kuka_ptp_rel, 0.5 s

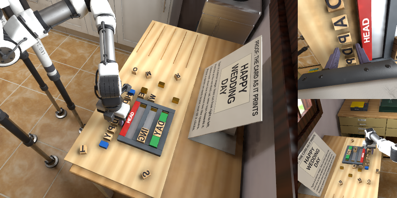R joints -77 103 101 125 -96 -74 -152, 618 111 31, -1 0 -100, 96 28 -1, 44. Torso joints 615. Base. Camera 897 -122 710, -28 49 -82, 81 58 7

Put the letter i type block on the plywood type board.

PTP_REL {A1 -0.42, A2 1.04, A3 -2.28, A4 -0.34, A5 -2.22, A6 -1.35, A7 0.78}
GRIP(39.7)
